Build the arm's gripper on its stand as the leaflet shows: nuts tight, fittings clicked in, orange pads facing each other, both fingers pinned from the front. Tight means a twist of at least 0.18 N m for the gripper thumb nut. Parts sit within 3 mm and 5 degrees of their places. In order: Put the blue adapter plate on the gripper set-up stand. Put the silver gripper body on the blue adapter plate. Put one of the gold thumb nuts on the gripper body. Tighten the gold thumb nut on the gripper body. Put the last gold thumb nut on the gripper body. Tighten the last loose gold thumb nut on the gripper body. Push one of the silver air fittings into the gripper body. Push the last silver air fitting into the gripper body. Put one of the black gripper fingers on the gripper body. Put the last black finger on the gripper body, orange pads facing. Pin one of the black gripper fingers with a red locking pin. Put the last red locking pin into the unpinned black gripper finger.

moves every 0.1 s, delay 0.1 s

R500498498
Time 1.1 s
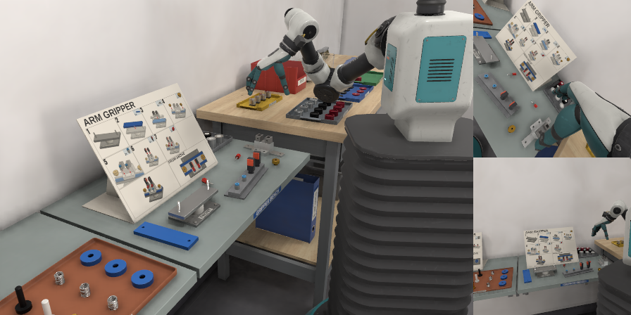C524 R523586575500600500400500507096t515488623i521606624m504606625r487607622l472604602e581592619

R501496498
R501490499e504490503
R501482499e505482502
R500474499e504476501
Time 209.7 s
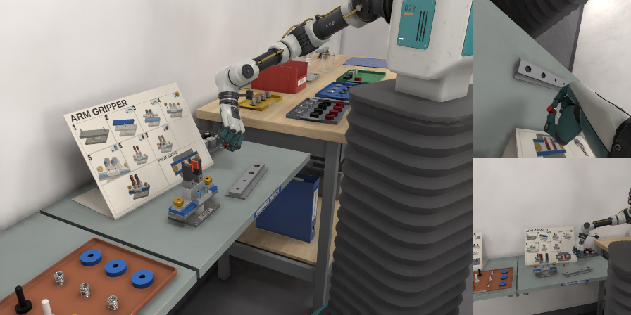C524 R487627556455589494558525423003t518534606i518559608m507544565r490542558l478541553e557551614

hold
B500504500
B498515500
B497529500
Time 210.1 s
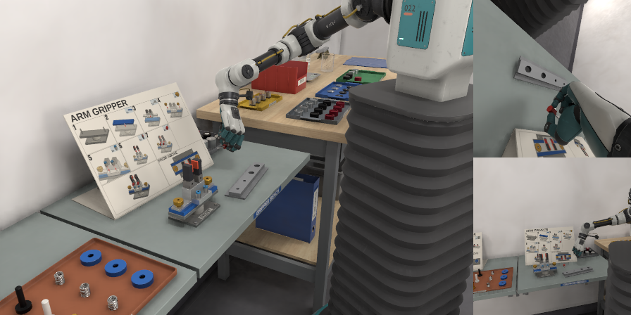C524 R487628556455589494558525423003t518534606i518559608m507544567r490541559l479540554e557551614

B496542501
B495549501
B495549500
B496542500
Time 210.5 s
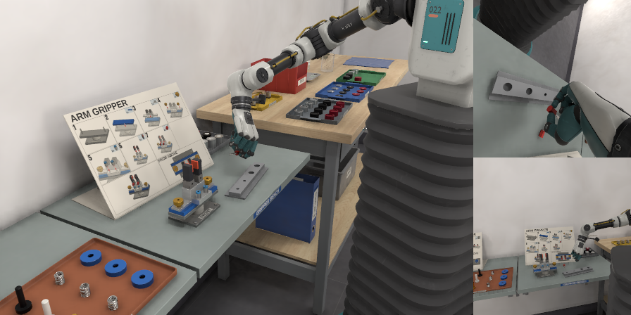C524 R497627542455589494559525423003t518534606i518559608m507544567r490541559l479540554e566551601

B497530500
B499514500
hold
hold
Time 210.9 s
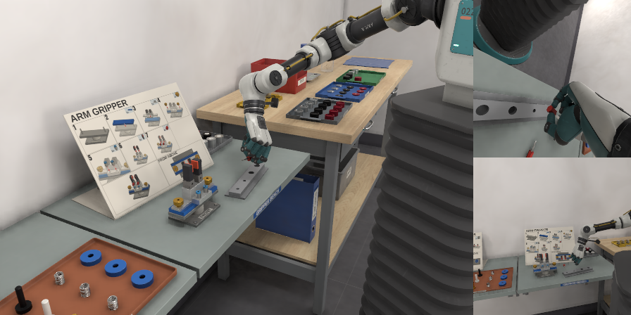C524 R506627531454589495558525423003t518534606i518559608m507544567r490541559l479540554e574551590

hold
hold
hold
hold
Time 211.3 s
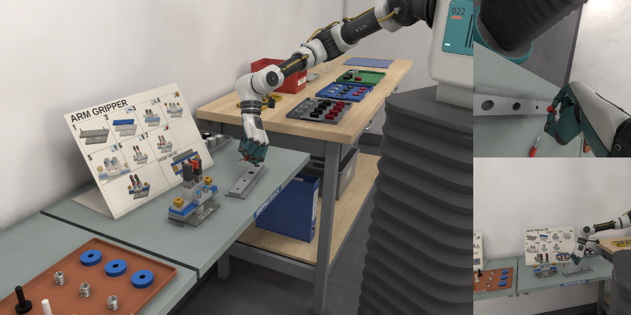C524 R504628533455589494559525423003t518534606i518559608m507544567r490541559l479540554e574551590

hold
hold
hold
Rt500501500i501497498
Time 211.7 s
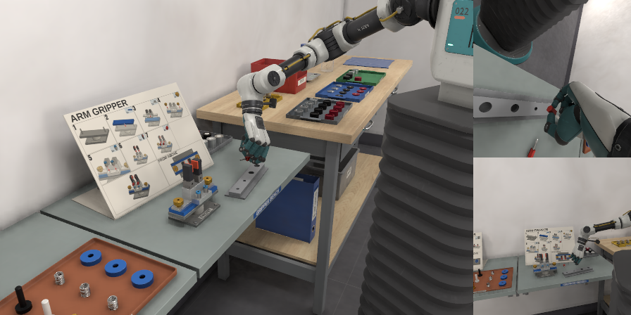C524 R505628532455589494559525423003t518534606i518559608m507544567r490541559l479540554e574551590

R499498494501502501500
R496497484504508502500
R492497478505513503500t500503499i501496498m500501499
R491497478505513503500t500504498i501495498r500501499l500501499
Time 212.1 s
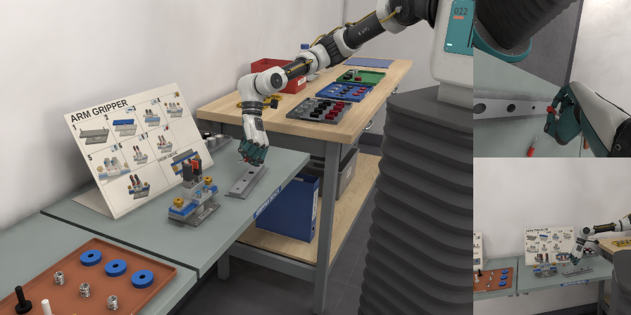C524 R503627529453588500552528420003t518533607i519559607m507544567r490541559l479540554e575556588

R492497481505511502500m500501499
R493497483505510502500i500496499m500500499
R493498483504510502500t500503499i500497499
R493498483504510502500
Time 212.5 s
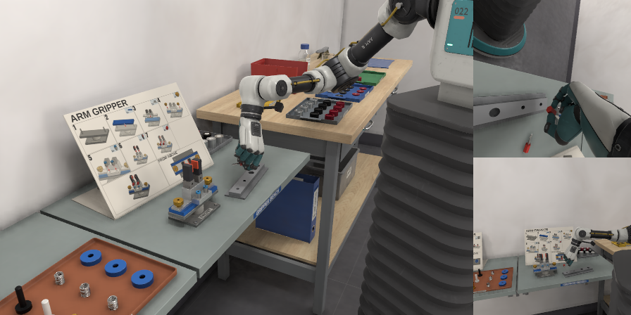C524 R500627522451586514538535414004t517533607i519558607m507545565r490542558l479541553e579573576

R494498483505510502500t500502499
R494498483505510502500m500500501l500499501
R493498483505510501500r500499501
R493498483505509501500i500498499m500500502
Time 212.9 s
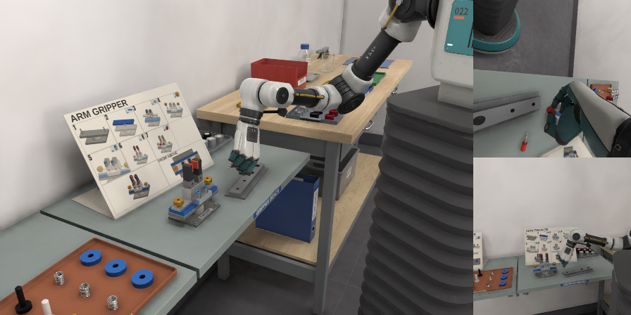C524 R497626516452584525525541412004t517533607i519558607m507544565r490542558l478541553e580585560

R493498483504509501500l501500501
R493498483504510501500i500497499
R493497483505510501500r500500501
R494497483505509501500
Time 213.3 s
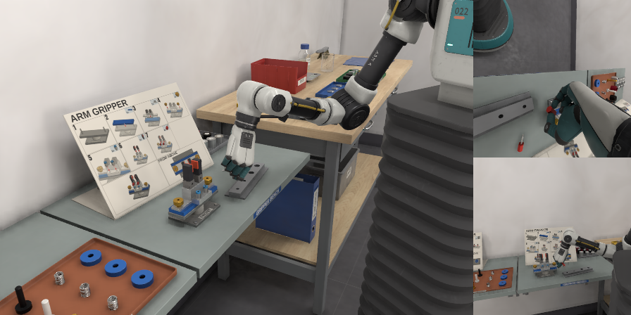C524 R494626510456582536513546412004t517533607i518559608m507544567r490541559l479540554e580591543

R494498483505509501500
R493498484505510501500
R493497484505510501500
R493497484505509500500
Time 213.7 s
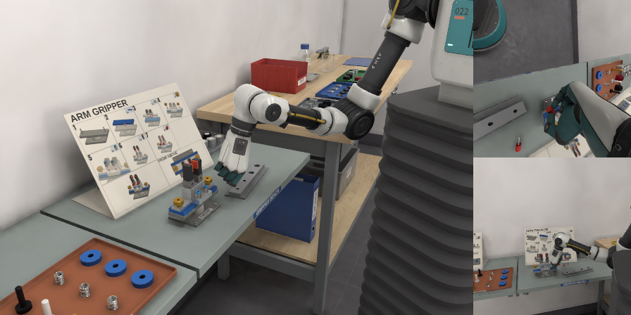C524 R491625503462578549498553415004t517533607i518558608m507544567r490541560l479540554e578593526

R494498483505509500500
R494498484505509500500
R493497484504509500500
R493497484504509500500
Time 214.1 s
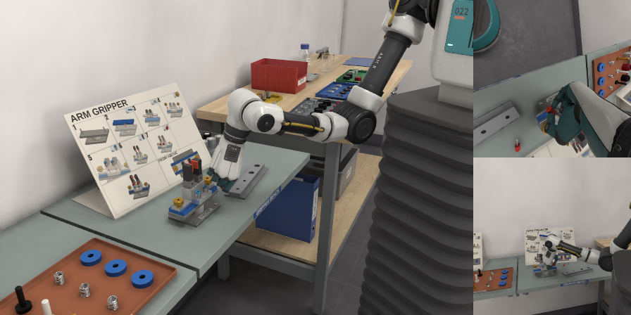C524 R488625496470574560487559420004t517533607i518558608m507544567r490541560l479540554e575591513

R493497484505510500500
R493497484505510500500
R492497483505510500500
R488498478506513499500
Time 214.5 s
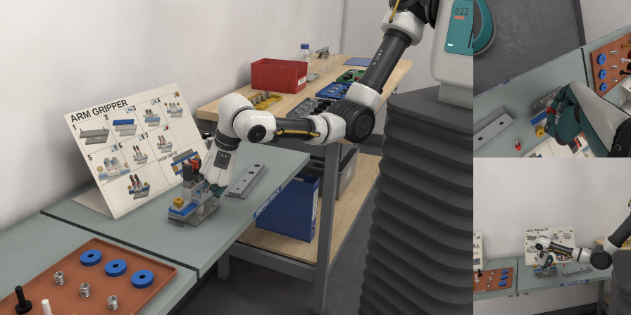C524 R485624490479570568477564427003t517533607i518558608m507544567r490541560l479540554e571586502

R484499478506514498500
R480500486505512499500
R482501496504507499500
R491499500502503500500
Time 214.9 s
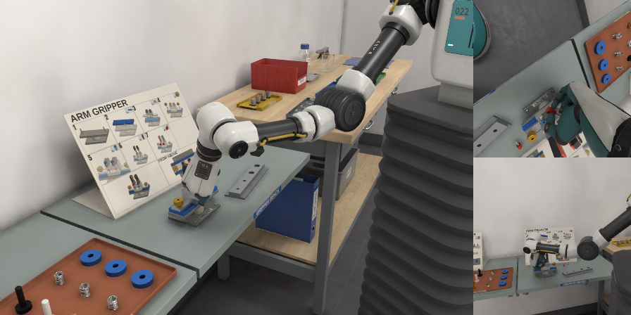C524 R478625483494564576466570438003t517533607i518558608m507544567r490541560l479540554e560575491

R499498501
hold
Rm500499501
hold
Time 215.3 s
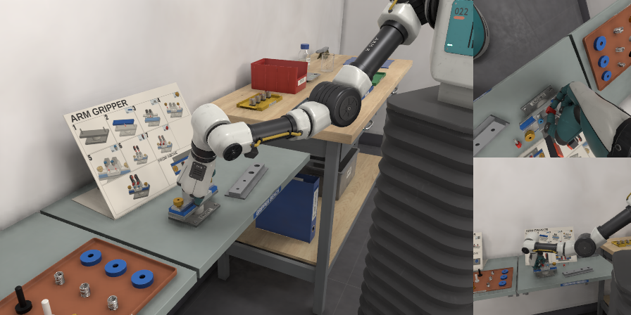C524 R476625484495564577465571439003t517533607i518558608m507544567r490541560l479540554e557571490

hold
hold
R502498500
hold
hold
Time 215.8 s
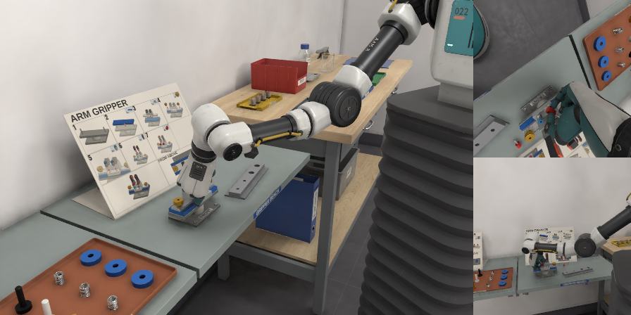C524 R477625484495564577465571439003t517533607i518558608m507543568r490541560l479540554e557571490

hold
R501498500500504500500
R500498500500508501500
R500497501501509501500
R500497501501509501500
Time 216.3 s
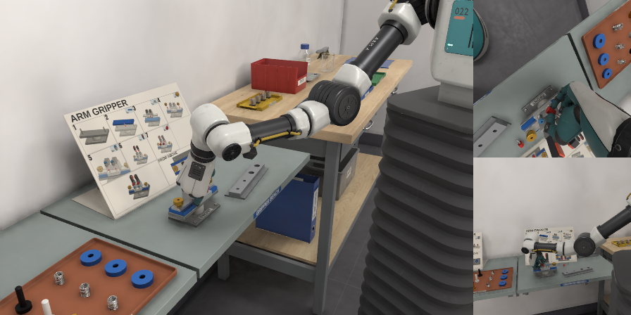C524 R477625484499564577461571441003t517533607i518558608m507543568r490541560l479540554e556570490

R500497501500509502500
R500498501500509502500
R500498501
R500497501
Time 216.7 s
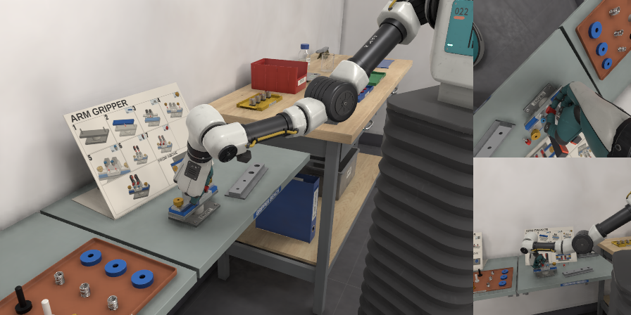C524 R476625484508563577452570447003t517533607i518558608m507543568r490541560l479540554e554567489

R500498501
R499498501
R498498501
R499498501
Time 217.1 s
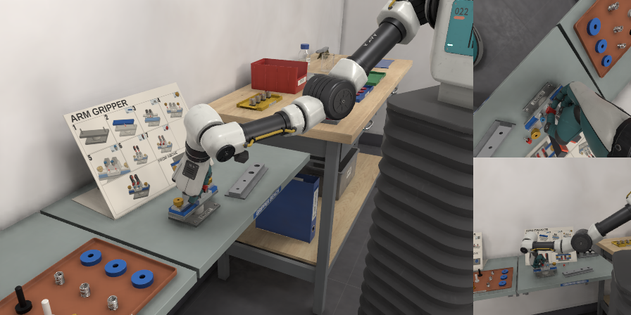C524 R476624485509563577452570448003t517533607i518558608m507543568r490541560l479540554e553566489

R500498501
hold
hold
R501498500500501500500
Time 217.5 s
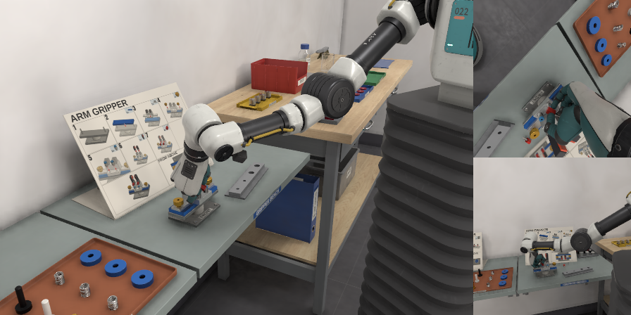C524 R475625485509563577452570448003t518533607i518558608m507543568r490541560l479540554e552566489

hold
hold
R502498499
R504498499
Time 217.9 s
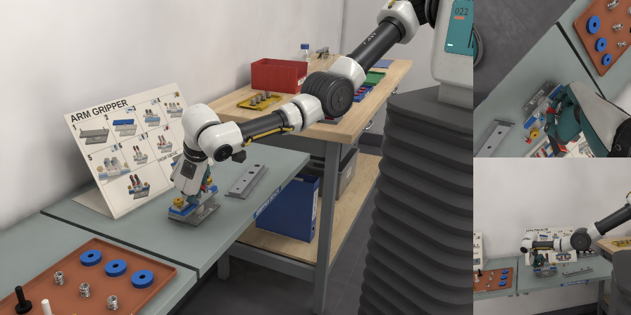C524 R475624485510563577451570448003t518533607i518558608m507543568r490541560l479540554e552565489

R506498498
R506498497
R505497497
R504498498
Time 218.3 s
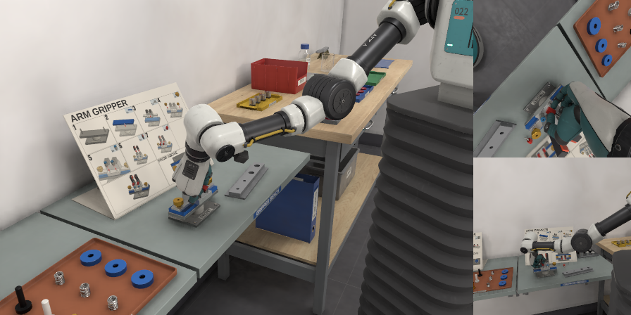C524 R476624485510563577451570448003t518533607i518558608m507543568r490541560l479540554e553566489

hold
hold
hold
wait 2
R502497501
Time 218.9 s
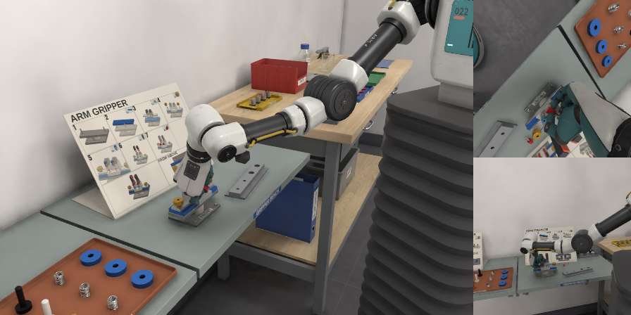C524 R477624484510563577451570448003t518533607i518558608m507543568r490541560l479540554e554567489

hold
hold
hold
R500498500501500501500
R499498500502501502500
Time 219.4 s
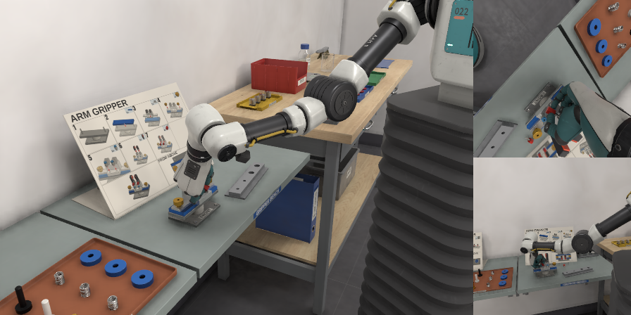C524 R477624484510563577451570448003t518533607i518558608m507543568r490541560l479540554e554567489

R498499500501501502500
R498499501
R498498502
R499497501
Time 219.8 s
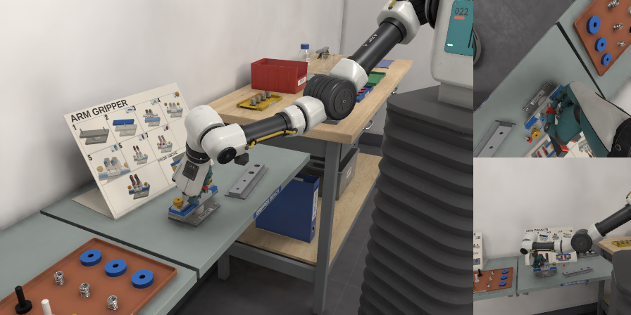C524 R475624485509562578449570450003t518533607i518558608m507543568r490541560l479540554e553566489

R500498501
hold
R501498500
hold
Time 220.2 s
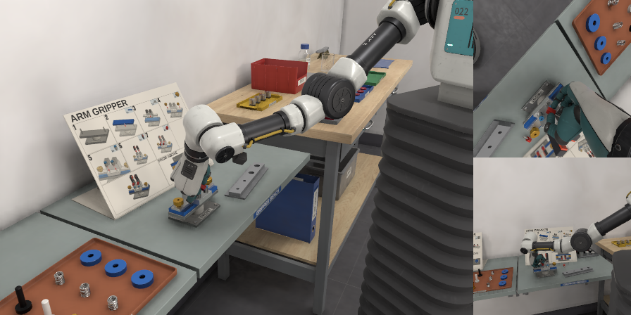C524 R475624485509562578449570450003t518533607i518558608m507543568r490541560l479540554e553566489

hold
R498498501500501500500
R494498503500502499500
R493498504
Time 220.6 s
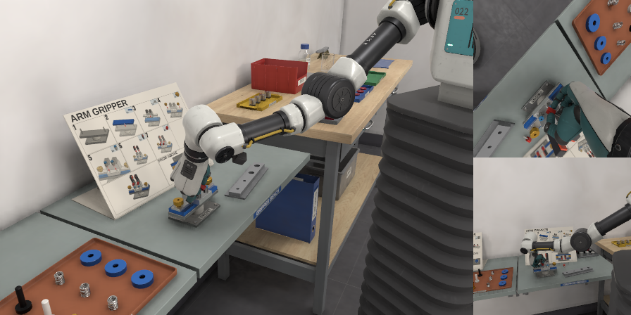C524 R475624485509562578449570450003t518533607i518558608m507543568r490541560l479540554e552565489

R494498504
R494498504
R495498504
hold
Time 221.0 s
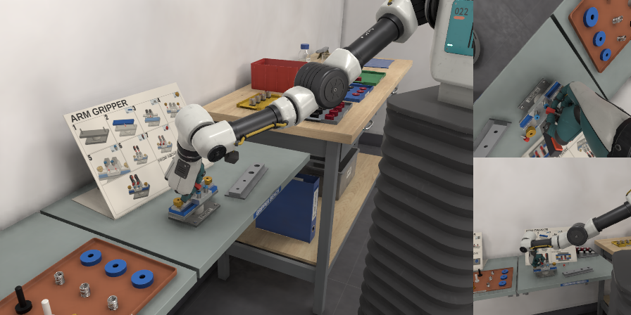C524 R471624487511562578449571451003t518533607i518558608m507543568r490541560l479540554e547558488

R498497502
hold
hold
R501497501m500501499
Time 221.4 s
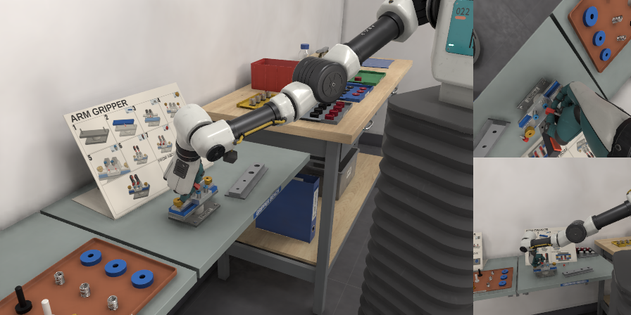C524 R471625487511562577450571450003t518532607i518558607m507543568r490541560l479540554e546556488

R504497500t500504498r499500499l500500499
R507498498i501497498m500501498
R510498495r500501499
R513498493t500502499i501498499
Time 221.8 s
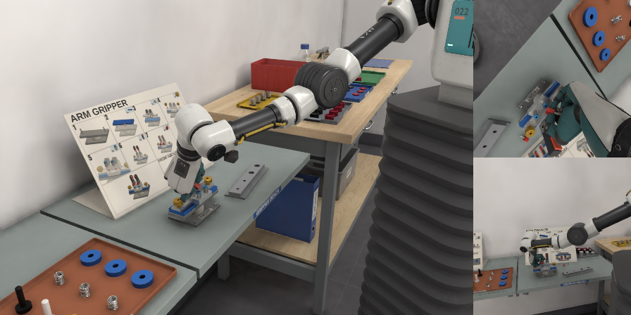C524 R471624487511562577449571450004t518533607i518558608m507544567r490541559l479540554e548560489

R514497493i500498499m500499501
R514498493r500500501l500500501
R512498494m500500502
R509499497
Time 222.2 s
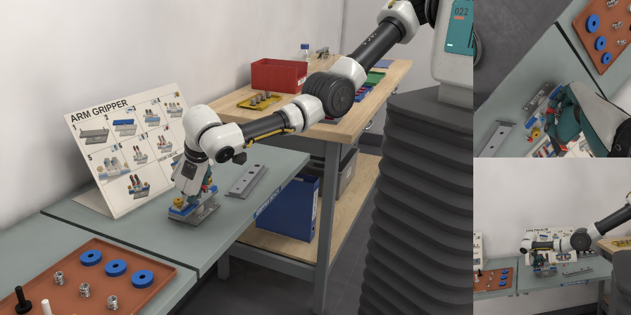C524 R476624484511562577449570450003t518533607i518558607m507544567r490542559l479540554e553566488

hold
hold
hold
R506496492496501499500
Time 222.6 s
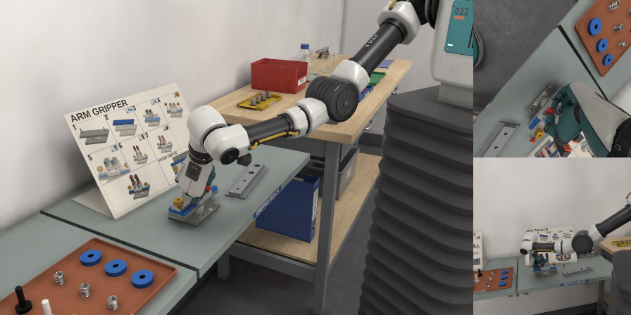C524 R478624483511562577449571451004t518533607i518558607m507544568r490542560l478540554e555567488

R510495486492503499500
R507498484488504498500
R502503487486505498500
R498506488485506498500
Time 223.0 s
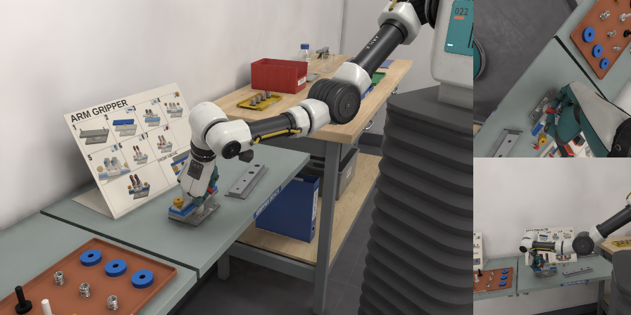C524 R480624479515570570449566445004t518533607i518558607m507544568r490542560l478540554e556569488

R497507489485506498500
R496506489484506499500
R498506489484507500500
R498506489484508501500
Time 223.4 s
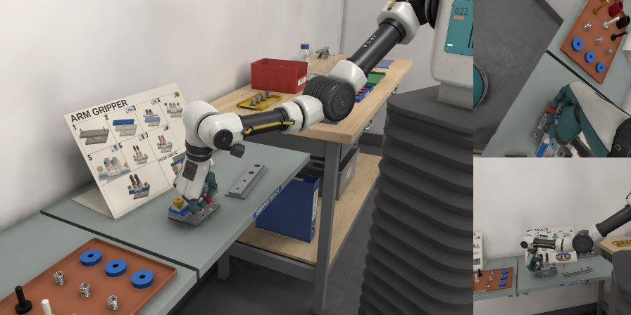C524 R479628473522583552446555436004t518533607i518558607m507544568r490542560l478540554e553568491

R498507489484508501500
R498507489484508501500
R497507489484509502500
R498507489484510502500
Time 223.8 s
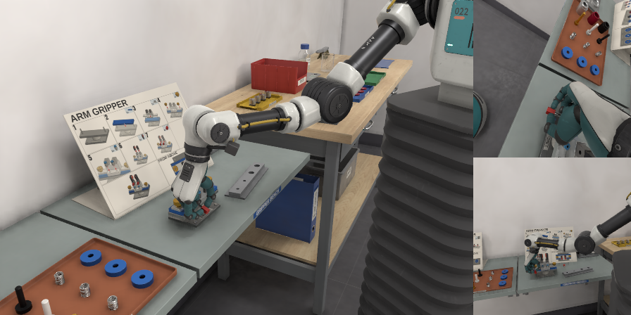C524 R478632467527592529438539432004t518533607i518558607m507544568r490542560l478540554e553571496

R498508489484510503500
R498508489485510504500
R499508489485510504500
R499508490485510504500
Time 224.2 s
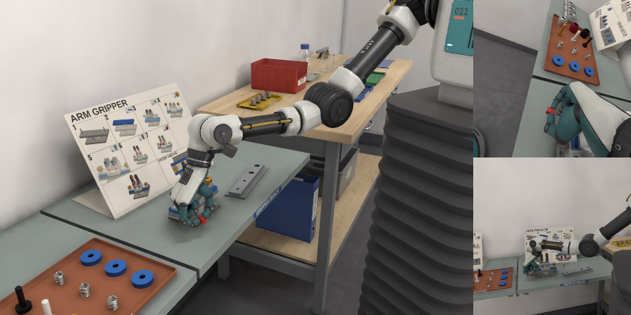C524 R476636462525597503427521435004t518533607i518558607m507544568r490542560l478540554e556575501

R499509491486510504500
R499510491488510504500
R500512492490508503500
R501514495494505502500
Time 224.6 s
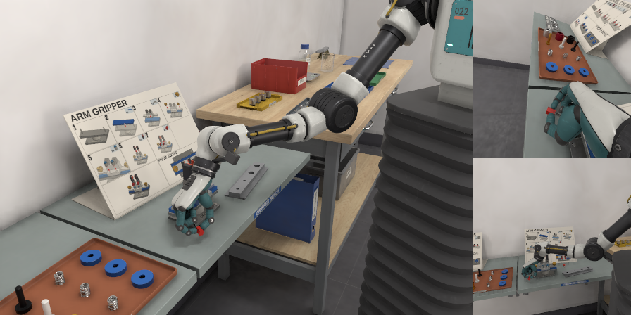C524 R475641457519596480417505444004t518533607i518558607m507544568r490542560l478540554e560580505

R501515498
R501509499499501501500
hold
hold
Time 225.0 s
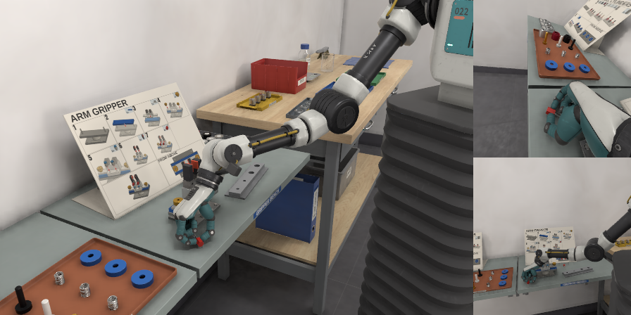C524 R475647455517595474415500448004t518533607i518558607m507544568r490542560l478540554e560580505

hold
Rt500501499i500499500
Rt500499500i500499500
Rt500497501i500502500
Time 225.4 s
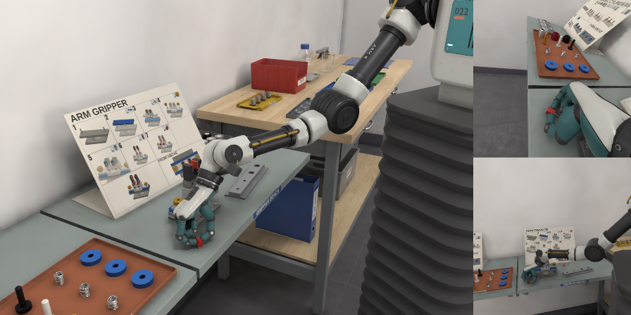C524 R475647455516595474415500448004t518533607i518558608m507544568r490542560l478540554e561581505

Rt500495502i499505500
Rt500494500i499509500m500500502r500499502l500500501
Rt500496499m500499504r500500502l500500502
Rm499499504r500500502
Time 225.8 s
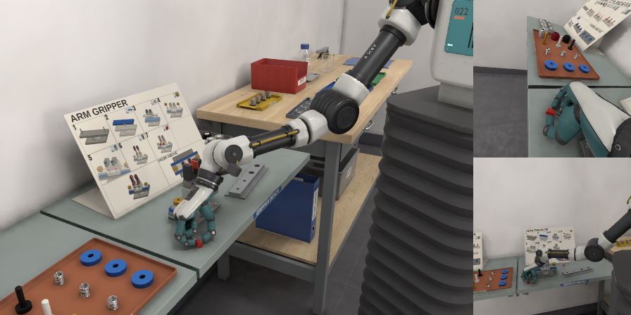C524 R475647455516595474415500448011t517528608i518564608m507544569r490542561l478540555e561581505

Rm499500503r500500502l500500502
R503491500i500501500m500500502
R506480500r500500502l500500502
R514472501501501501500m500500501
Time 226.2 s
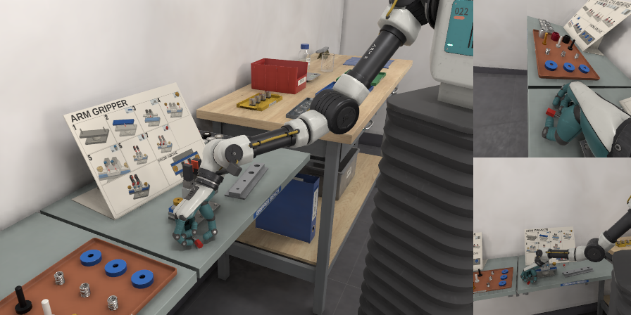C524 R475647455516595474415500448015t518526607i517567608m506544573r490541563l478540557e561581505

R526470503501503501500r500500502
R537471504502504500500r500499502l501499501
R543473505502504500500
R544474509503504501500
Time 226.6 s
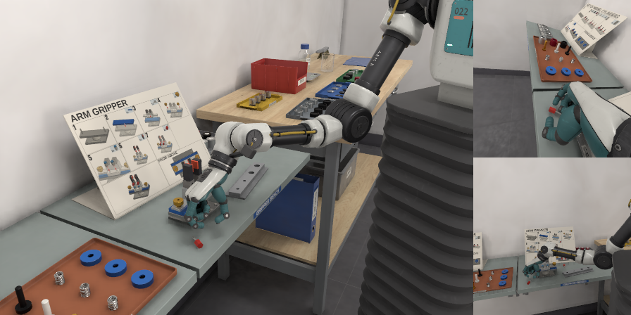C524 R484634457514596475413500451015t517526607i517568608m506543574r490541566l478540559e573589509

R541476519504504502500
R532480530506503503500
R517488541508500503500
R504496548509498503500
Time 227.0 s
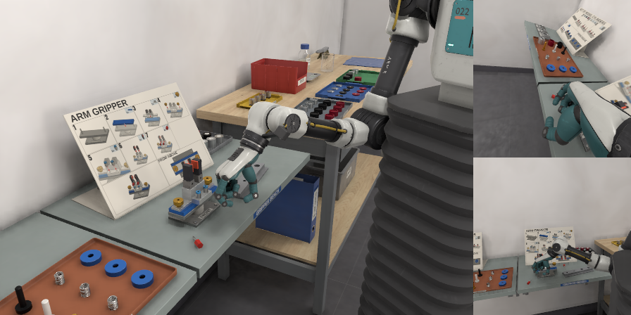C524 R500625465509598480410499457015t518526607i517568608m506543574r490540566l479539559e589596515

R495500551509498503500
R492501551509498503500
R491501550509497504500
R491502550508497504500
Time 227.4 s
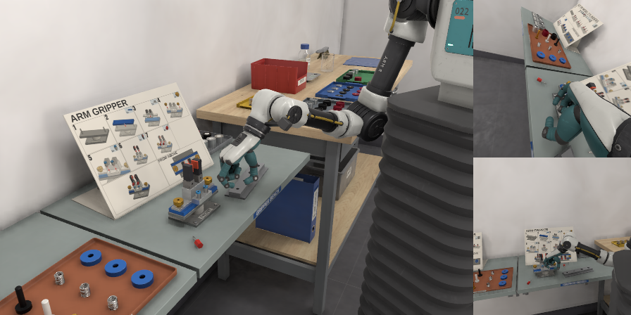C524 R499624487504600492411500454015t518526607i517568608m506543574r490540566l479539559e589596534

R488503549506496504500
R485504548504495502500
R480505548502493501500
R475506547499491499500
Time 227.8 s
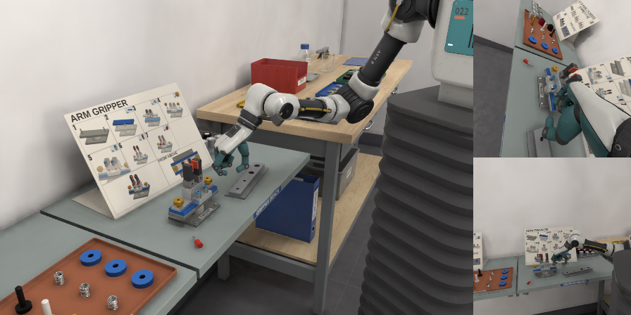C524 R493626508499600502414500449015t518526607i517568608m506543574r490540566l479539559e584588556

R470507544496489497500
R468508541494489496500
R470509536494490495500
R474511531494490496500
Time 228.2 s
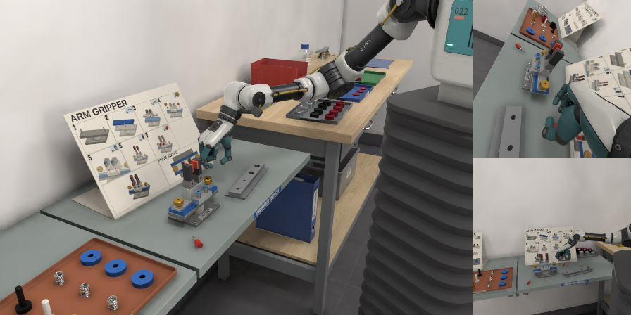C524 R481630527503600497422501437015t517526607i517568608m506543574r490540566l479539559e573575570

R482517520496493497500
R490522511498496499500
R497516503499498499500
R501505500500499500500
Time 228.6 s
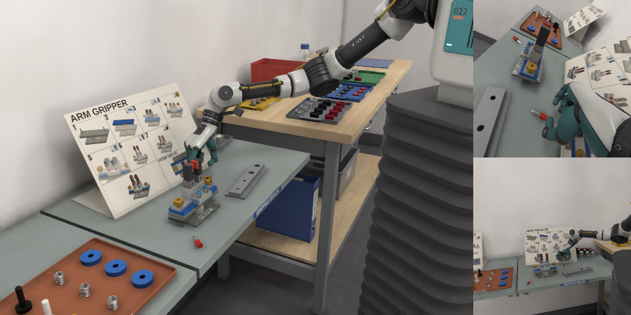C524 R472637537509599492429500429015t517526607i517568608m506543574r490540566l479539559e562572563

hold
hold
R502510501
R502522502500499500500
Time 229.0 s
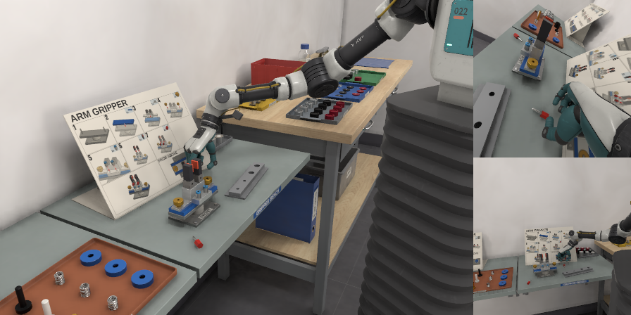C524 R472639537509599491430500428015t517526607i517568608m506543574r490540566l479539559e561572561

R501524500
R500518500
R501510499
hold
